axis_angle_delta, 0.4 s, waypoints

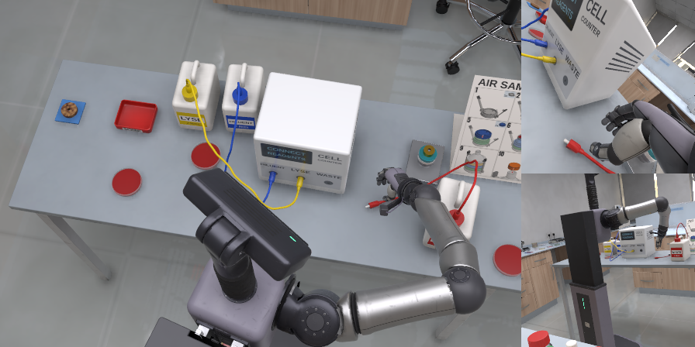R 501 -171 948, -8 21 -97, 82 57 6, 30, tips 12 18 104, 18 61 105, 3 61 106, -10 61 102. Base. Camera -214 -244 2538, 36 22 -91, 41 -91 -6

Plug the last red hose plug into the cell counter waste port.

position: -0.7 0.8 -6.2; rotation: -0.21 -0.11 0.97 8.7; gripper: 3.0; thumb: 0.0 0.0 0.0; index: 0.0 0.1 0.0; middle: 0.0 0.0 0.0; ring: 0.0 -0.1 0.0
base: 0.0 0.0 0.0
